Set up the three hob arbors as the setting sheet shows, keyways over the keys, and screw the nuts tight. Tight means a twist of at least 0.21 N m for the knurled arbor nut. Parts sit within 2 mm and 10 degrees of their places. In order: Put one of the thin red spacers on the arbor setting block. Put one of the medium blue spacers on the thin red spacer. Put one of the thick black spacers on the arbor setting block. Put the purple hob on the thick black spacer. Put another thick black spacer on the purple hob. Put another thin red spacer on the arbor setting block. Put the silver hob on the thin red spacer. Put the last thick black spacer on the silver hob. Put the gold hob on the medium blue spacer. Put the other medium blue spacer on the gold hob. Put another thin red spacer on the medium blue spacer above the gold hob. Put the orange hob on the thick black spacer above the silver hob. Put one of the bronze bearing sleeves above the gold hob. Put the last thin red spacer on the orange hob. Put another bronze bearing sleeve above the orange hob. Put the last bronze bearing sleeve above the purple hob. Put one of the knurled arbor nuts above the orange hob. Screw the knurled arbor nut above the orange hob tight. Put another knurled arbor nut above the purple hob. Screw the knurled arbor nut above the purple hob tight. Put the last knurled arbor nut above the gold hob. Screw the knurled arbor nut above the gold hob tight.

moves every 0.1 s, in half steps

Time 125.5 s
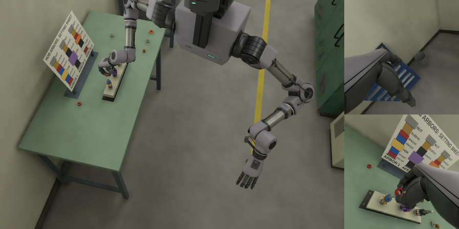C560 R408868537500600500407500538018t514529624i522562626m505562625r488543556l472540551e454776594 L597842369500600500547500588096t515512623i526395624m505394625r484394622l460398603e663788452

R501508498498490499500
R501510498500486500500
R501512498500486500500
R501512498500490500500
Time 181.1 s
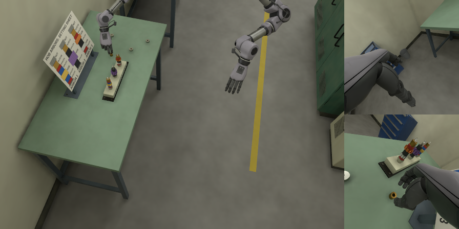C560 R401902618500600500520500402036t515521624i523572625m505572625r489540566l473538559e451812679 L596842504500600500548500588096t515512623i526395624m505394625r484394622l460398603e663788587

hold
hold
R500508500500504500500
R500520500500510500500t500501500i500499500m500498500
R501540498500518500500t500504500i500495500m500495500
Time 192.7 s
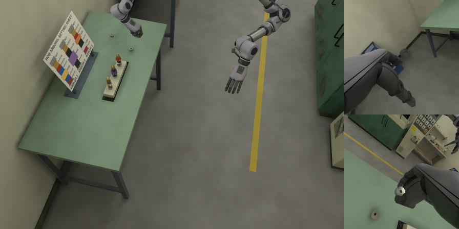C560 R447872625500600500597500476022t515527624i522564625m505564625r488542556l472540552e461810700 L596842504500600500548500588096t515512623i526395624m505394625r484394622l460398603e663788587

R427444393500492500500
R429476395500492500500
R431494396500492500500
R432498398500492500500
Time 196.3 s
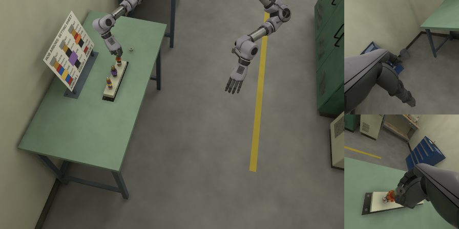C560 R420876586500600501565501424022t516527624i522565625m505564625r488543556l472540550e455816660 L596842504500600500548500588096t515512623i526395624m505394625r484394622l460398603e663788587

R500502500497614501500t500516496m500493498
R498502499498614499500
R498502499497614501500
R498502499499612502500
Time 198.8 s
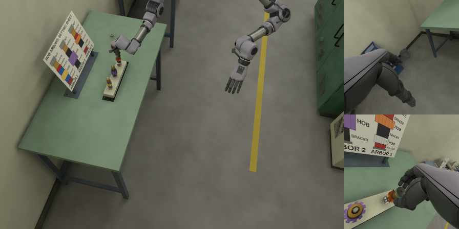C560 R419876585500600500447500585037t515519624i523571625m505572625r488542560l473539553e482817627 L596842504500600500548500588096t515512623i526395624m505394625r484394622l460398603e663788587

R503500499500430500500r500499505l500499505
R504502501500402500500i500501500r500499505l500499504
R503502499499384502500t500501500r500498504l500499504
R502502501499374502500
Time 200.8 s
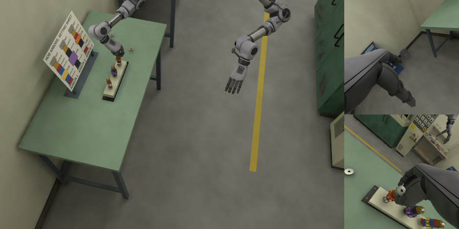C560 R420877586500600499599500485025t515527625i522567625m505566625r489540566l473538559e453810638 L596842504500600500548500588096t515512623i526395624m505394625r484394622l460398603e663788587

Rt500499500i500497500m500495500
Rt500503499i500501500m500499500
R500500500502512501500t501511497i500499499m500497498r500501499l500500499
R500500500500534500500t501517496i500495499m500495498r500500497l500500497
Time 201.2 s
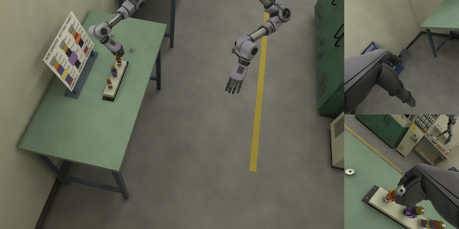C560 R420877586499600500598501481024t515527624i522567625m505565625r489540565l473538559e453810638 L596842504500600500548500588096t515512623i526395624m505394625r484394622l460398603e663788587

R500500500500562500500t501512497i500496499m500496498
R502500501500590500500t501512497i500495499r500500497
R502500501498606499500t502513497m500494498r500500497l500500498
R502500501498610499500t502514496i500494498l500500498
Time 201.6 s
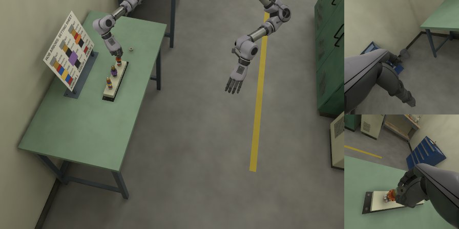C560 R420877586499600501566501425023t514528624i522567625m505565625r489540561l473538555e455815656 L596842504500600500548500588096t515512623i526395624m505394625r484394622l460398603e663788587

R503500499498612499500t502515496i499493498m500493498r500500497l500500498
R503500499498612499500r500501497l500501498
R503500499497614501500l500501498
R501500498497612501500
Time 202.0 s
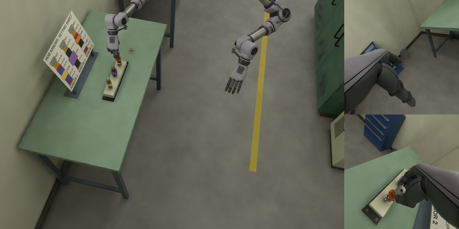C560 R420877586501600501491501400022t514528624i522567625m505565625r488541558l473539553e467821672 L596842504500600500548500588096t515512623i526395624m505394625r484394622l460398603e663788587

R501500498497612501500t503515496m500493497r500501498l500501498
R501500498499612502500
R501500498501612503500
R499500497501612504500
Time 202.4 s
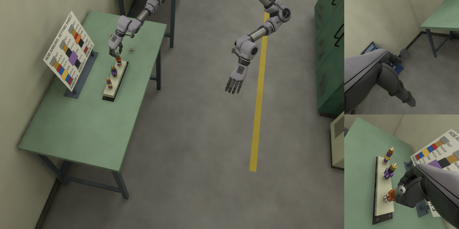C560 R420877586502600500422501437022t515528624i522567625m505565625r488542556l472539551e486826667 L596842504500600500548500588096t515512623i526395624m505394625r484394622l460398603e663788587

R499500497501610504500
R499498497501612503500
R499500497501614503500
R499500497501612503500
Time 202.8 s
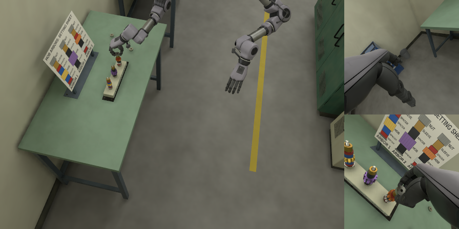C560 R420877586501600499401501512022t515528624i522566625m505565625r488542556l472539551e494826651 L596842504500600500548500588096t515512623i526395624m505394625r484394622l460398603e663788587

R499498497502612501500
R498498499502616501500
R498498499502602501500
R498498499502584501500
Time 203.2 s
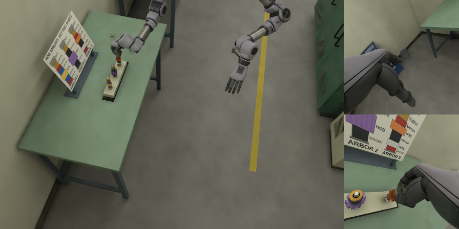C560 R420877585500600499437501577022t515528624i522566625m505565625r488542556l472539551e487820632 L596842504500600500548500588096t515512623i526395624m505394625r484394622l460398603e663788587

R497498501503558499500t501508498i500496499m500497499r500501500
R497498501503530499500t500501500i500499500m500499500r500501500
Rt500499500i500501500m500501500r500499500
Rr500499500
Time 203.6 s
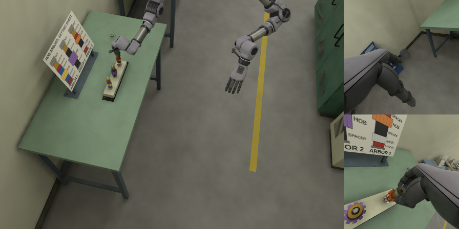C560 R420877586500600500453500588026t514525625i522567625m505566625r488542556l472539551e482817626 L596842504500600500548500588096t515512623i526395624m505394625r484394622l460398603e663788587

Rt501500500i500502500m500501500
Rt501500500m500501500
Rt501496500i500505500m500504500
R500500500500498500500t501494499m500506500r500499504l500499504
R500500500500480500500r500499505
R501500498500454500500t500498499r500499508l500499505
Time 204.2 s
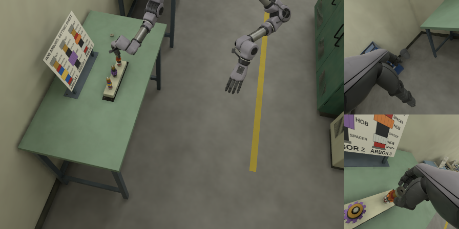C560 R419877586500600500448500585036t515520624i523572625m505571625r489541559l473539554e483817627 L596842504500600500548500588096t515512623i526395624m505394625r484394622l460398603e663788587

R502502501500420500500t500500501l500499505
R502502501500394500500m500501500r500500504
R502502501500382500500r500500502
R500500500499374502500t500501500
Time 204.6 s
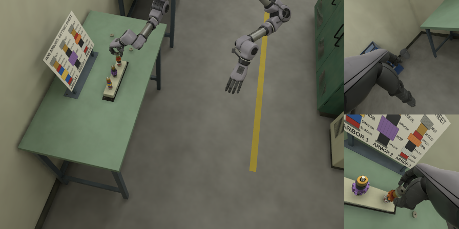C560 R420877585501600501406501533037t515520625i523572625m505573625r489540565l473538559e492824642 L596842504500600500548500588096t515512623i526395624m505394625r484394622l460398603e663788587

R500498500497374501500
R501500503497376501500
R500500500498378499500
R500498500498374499500
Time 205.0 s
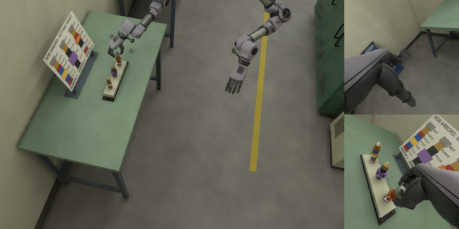C560 R420877586500600502416501446036t515521625i523572625m505573625r489540566l473538559e490826662 L596842504500600500548500588096t515512623i526395624m505394625r484394622l460398603e663788587

R500496500496376499500
R500498500496376499500
R500498500499376497500
R500498500499374497500
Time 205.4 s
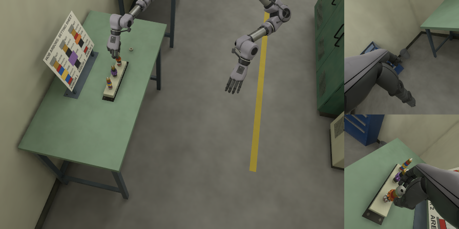C560 R420878586499600501488501401036t515521625i523572625m505573625r489540566l473538559e471822672 L596842504500600500548500588096t515512623i526395624m505394625r484394622l460398603e663788587

R500496500499374497500
R500498500499374496500
R498498499499374496500
R499496497499374496500t500501500
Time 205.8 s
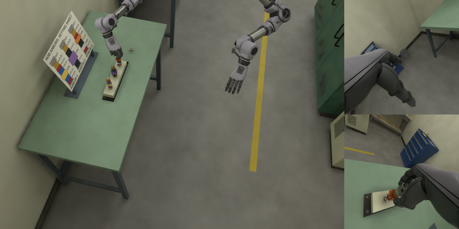C560 R420878586498600500570501429036t515521625i523572625m505573625r489540566l473538559e455816658 L596842504500600500548500588096t515512623i526395624m505394625r484394622l460398603e663788587

R503496499501390496500t500505499i500497500m500496500
R503496499503412497500t500508499i499494500m500493500
R502498501503446499500t500510500i499491500m500490500
R502498501503476499500t500503500i499494500m500496500
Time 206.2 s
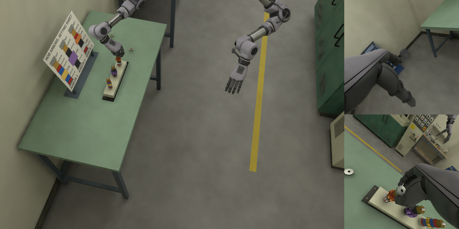C560 R420877586500600499599500484025t516526624i522567625m505567625r489540566l473538559e453809638 L596842504500600500548500588096t515512623i526395624m505394625r484394622l460398603e663788587

Rt499499500i500501500m500500501
R500500500502500501500t500505498i500499499m500498499
R500500500500520500500t501513497i500496499m500495498r500500497l500500498
R501500498500544500500t501516496i499493499m500493497
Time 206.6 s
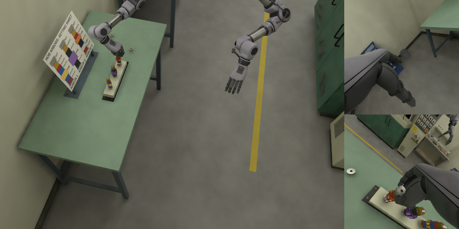C560 R420877586500600500598500482024t515527624i522566625m505566625r489540565l473538559e453810638 L596842504500600500548500588096t515512623i526395624m505394625r484394622l460398603e663788587

R500500500500572500500r500500497l500500497
R500500500500596500500t502516496i499493498m500492497r500500497
R502500501498608499500t502515496i499492498l500500498
R501500498498610499500r500500497l500500498
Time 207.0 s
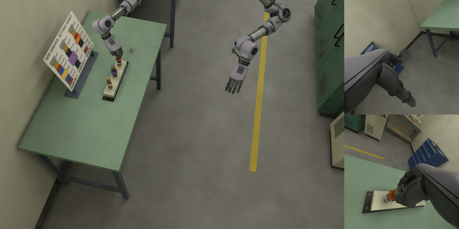C560 R420877586500600501569501428022t515528624i522566625m505566625r489540561l473538556e455816658 L596842504500600500548500588096t515512623i526395624m505394625r484394622l460398603e663788587

R501500498497612501500r500501497l500500498
R501500498497612501500
R501500498497614501500r500501497l500501498
R501500498497614501500
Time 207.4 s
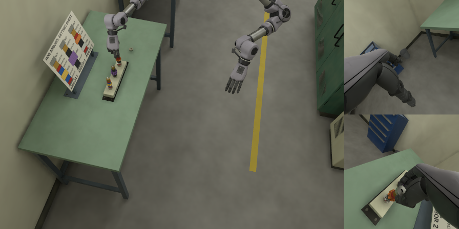C560 R420877586501600501496501400022t515528624i522565625m505565625r488541558l473538554e468821672 L596842504500600500548500588096t515512623i526395624m505394625r484394622l460398603e663788587

R499500497499612504500
R499500497501612503500r500501499l500501498
R499500497501612503500
R499500497501614503500
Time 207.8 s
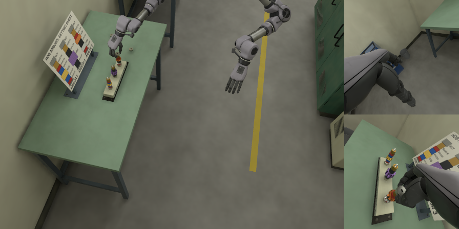C560 R420877586502600500425501434022t515528624i522565625m505565625r488542556l472539551e487826666 L596842504500600500548500588096t515512623i526395624m505394625r484394622l460398603e663788587

R498500499501614503500
R498500499503612503500
R498500499503614503500
R498500499504614501500
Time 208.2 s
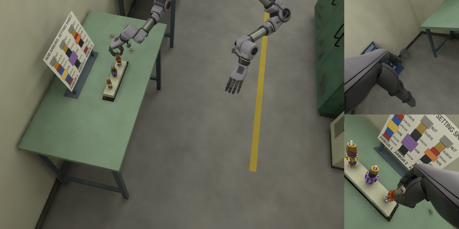C560 R420877585501600499400501508022t515528624i522565625m505565625r488542556l472539551e494825649 L596842504500600500548500588096t515512623i526395624m505394625r484394622l460398603e663788587

R498500499502614501500t504516496m500493498r500501500l500501500
R498500499502612501500
R500498500504598499500
R500498500504580499500t503514496i500494498m500494498
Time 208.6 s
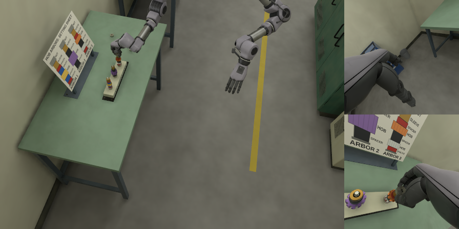C560 R420877585500600499435501576022t515528624i522565625m505565625r488543556l472540551e486820631 L596842504500600500548500588096t515512623i526395624m505394625r484394622l460398603e663788587

R500498500503546499500t501507498i500497499m500497499
Rt499500500i500499500m500500499
R497500501503504499500t500499500i500501500m500501500
Rt500499500
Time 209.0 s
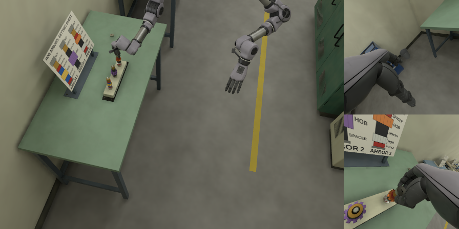C560 R420877586500600500452500588025t515526624i522566625m505566625r488543556l472540551e482817626 L596842504500600500548500588096t515512623i526395624m505394625r484394622l460398603e663788587

Ri500501500m500501500
R500498500t500499500i500502500m500502500
Rt500495500i501506500m500506500r500499501l500499501
R500500500500494500500t501494500r500498505l500499504
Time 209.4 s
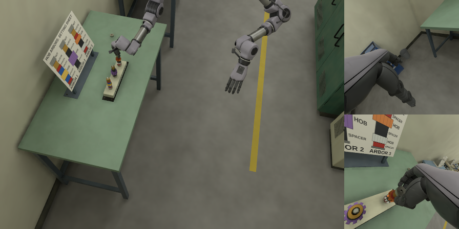C560 R419877586500600500452500588032t515523624i523570625m505570625r488543556l472540551e482817626 L596842504500600500548500588096t515512623i526395624m505394625r484394622l460398603e663788587

R500500500500470500500t500496500r500499505l501497506
R502502501500440500500t500499500r500499505l501498506
R502502501500410500500r500499505l500499504
R503502499500388500500t500501500r500499504l500500503
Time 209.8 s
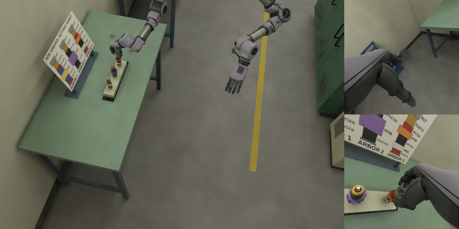C560 R419877585500600500416500555037t515520624i523572625m505572625r489541563l473538558e488821635 L596842504500600500548500588096t515512623i526395624m505394625r484394622l460398603e663788587

R502500501500378500500r500499504
R501500503500376500500
R499500502497374501500
R500500500497376501500
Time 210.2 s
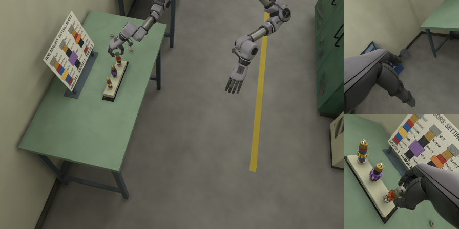C560 R420878585500600501405501470037t515521624i523572625m505572625r489540566l473537559e493826655 L596842504500600500548500588096t515512623i526395624m505394625r484394622l460398603e663788587

R500498500498374499500
R500498500498374499500
R500498500496376499500
R502500501498374499500
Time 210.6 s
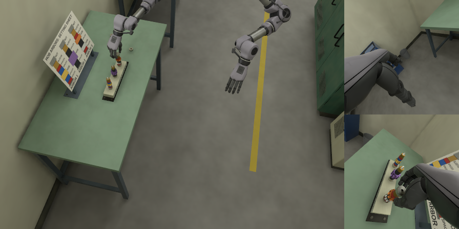C560 R420878586499600501465501406037t515521624i523572625m505572625r489540566l473537559e480825670 L596842504500600500548500588096t515512623i526395624m505394625r484394622l460398603e663788587

R500498500499374497500
R500498500499376496500
R498496499499374496500
R498496499499376497500
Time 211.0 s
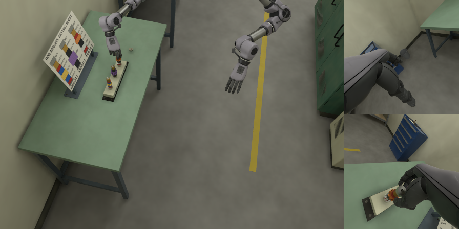C560 R420878586498600501551502414037t515521624i523572625m505572625r489540566l473537559e460818667 L596842504500600500548500588096t515512623i526395624m505394625r484394622l460398603e663788587

R498496499499374496500
R500498500501378496500t500503500i500498500m500498500
R501496498501400496500t500506500i500495500m500494500
R503496499501424496500t500509500i499492500m500491500
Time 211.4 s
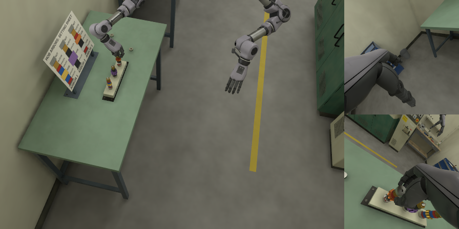C560 R420877586500600499597500475030t515524624i522569625m505569625r489540566l473537559e453811643 L596842504500600500548500588096t515512623i526395624m505394625r484394622l460398603e663788587

R502498501503458499500t500505500i500496500m500495500
R502498501502484501500t500501500i500495500m500495500
R502500501t500504499i500498499m500498499
R500500500501506498500t501510497i500496499m500496498r500500498l500500498
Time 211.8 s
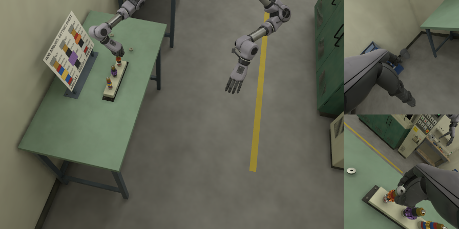C560 R420877586500600500599500487024t515526625i522566625m505565625r489540566l473537559e453809637 L596842504500600500548500588096t515512623i526395624m505394625r484394622l460398603e663788587

R500500500501528498500t501513497m500496498r500500497
R500500500500554500500i500496499l500500497
R502500501500584500500i500495499m500495498r500500497
R502500501500602500500t501512497i500494499r500500497l500500498
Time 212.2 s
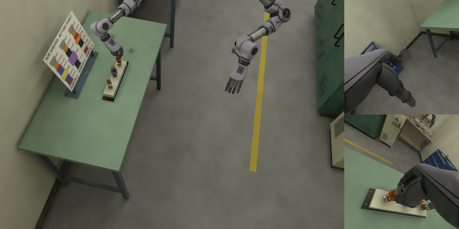C560 R420877586500600501584501445023t514528624i522566625m505565625r489540562l473537556e453813648 L596842504500600500548500588096t515512623i526395624m505394625r484394622l460398603e663788587

R502500501500610500500t502514497m500494498l500500498
R501500498498614499500t502515496i499493498m500493498r500500497l500500498
R501500498497614501500t503516496i499492498l500500498
R501500498497614501500r500501497l500501498
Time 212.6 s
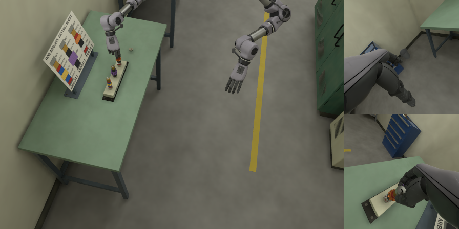C560 R420877586500600501518501402022t515528624i522566625m505565625r489540559l473538554e461819669 L596842504500600500548500588096t515512623i526395624m505394625r484394622l460398603e663788587

R501500498497614501500m500493497r500501497l500501498
R501500498497614501500
R501500498499612502500
R501500498499614502500r500501499l500501499
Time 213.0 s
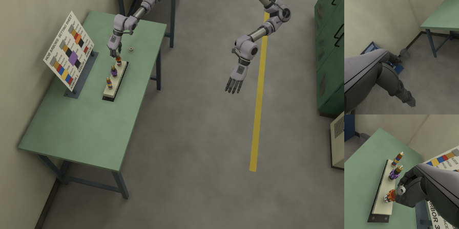C560 R420877586502600500442501419022t515528624i522566625m505565625r488541557l473538552e480825671 L596842504500600500548500588096t515512623i526395624m505394625r484394622l460398603e663788587

R499500497501612504500
R499500497501614503500
R499500497501612503500
R499500497501614503500t502516495r500501500l500501499
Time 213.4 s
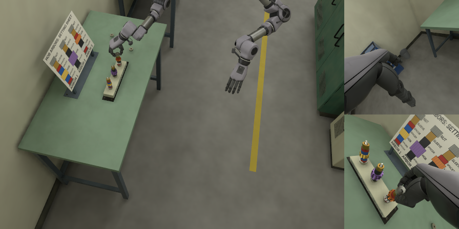C560 R420878586501600499401501487022t515528625i522565625m505564625r488542556l472539552e493826657 L596842504500600500548500588096t515512623i526395624m505394625r484394622l460398603e663788587

R498500499501612503500
R498500499502612501500
R498500499502614501500
R498498499504610501500
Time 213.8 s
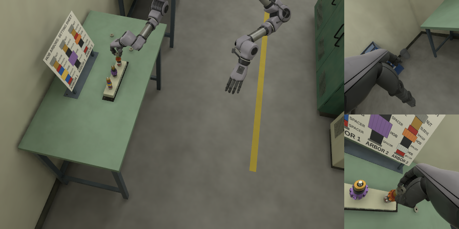C560 R420878585500600498422501562022t514528624i522565625m505564625r488543556l472540551e490822638 L596842504500600500548500588096t515512623i526395624m505394625r484394622l460398603e663788587

R500498500504592499500
R500498500503568499500t502512497i500495499m500496499
R500498500503536499500t501503500i500499500m500499500
Rt500499500i500501500m500500499
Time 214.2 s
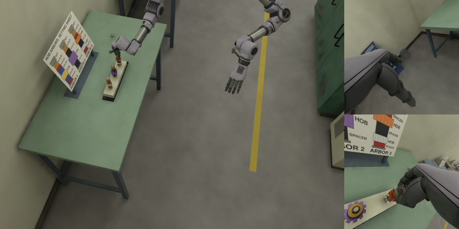C560 R420877585500600500452500588024t514527625i522566626m505565625r488543556l472540551e482817626 L596842504500600500548500588096t515512623i526395624m505394625r484394622l460398603e663788587

R499500502500502500500m500500499
Rt500499500i500501500m500501500
R500500500m500501500
Rt500497500i500503500m500504500
Rt501494500i501506500m500506500r500499503l500499503
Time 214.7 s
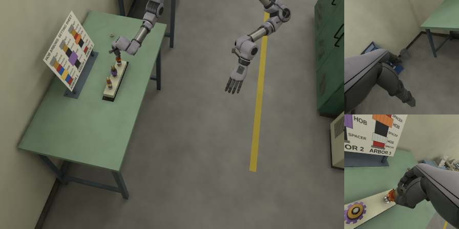C560 R420878586500600500453500588027t514525625i522568626m505567625r488543556l472540551e482817626 L596842504500600500548500588096t515512623i526395624m505394625r484394622l460398603e663788587

R500500500500488500500t501495500r500498506l501498505
R500500500500462500500t501498500r500497507l501498506
R500500500500430500500r500498506l500499505
R502502501500402500500r500499504l500499504
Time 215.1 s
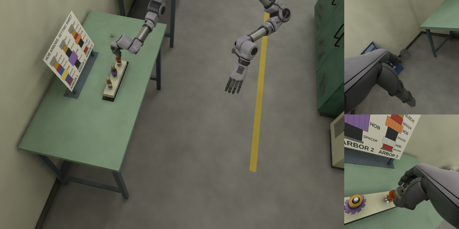C560 R419877585500600500431500573037t515521625i523573626m505572625r489540563l473538557e486820632 L596842504500600500548500588096t515512623i526395624m505394625r484394622l460398603e663788587

R502502501500384500500r500500503
R502500501500378500500
R500498500499374502500
R500500500497376501500
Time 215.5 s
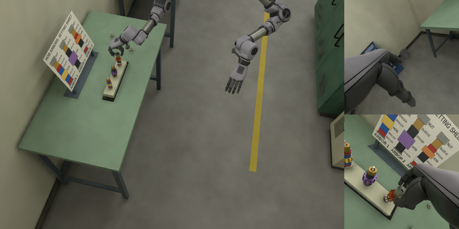C560 R420878585501600501400501496037t515521625i523573626m505572625r489540566l473537559e494826651 L596842504500600500548500588096t515512623i526395624m505394625r484394622l460398603e663788587

R499500502497374501500
R499498502497374501500
R500498500498374499500
R500498500499376497500
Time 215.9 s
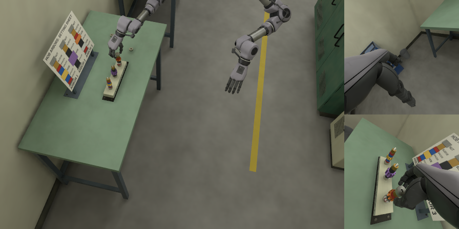C560 R420878586500600501441501419037t515521625i523573626m505572625r489540566l473537559e484825669 L596842504500600500548500588096t515512623i526395624m505394625r484394622l460398603e663788587

R500498500499374497500
R500498500499376497500
R500498500499376497500
R498496499499374496500
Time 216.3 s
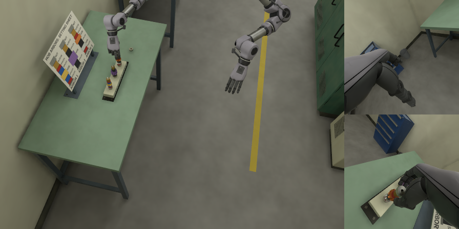C560 R420878586498600501526502403037t515521625i523573626m505572625r489540566l473537559e463819669 L596842504500600500548500588096t515512623i526395624m505394625r484394622l460398603e663788587

R498496499499374496500
R498496499499376496500
R502498501501384496500t500504500i500496500m500498501
R503496499501404496500t500507500i499492500m500494501
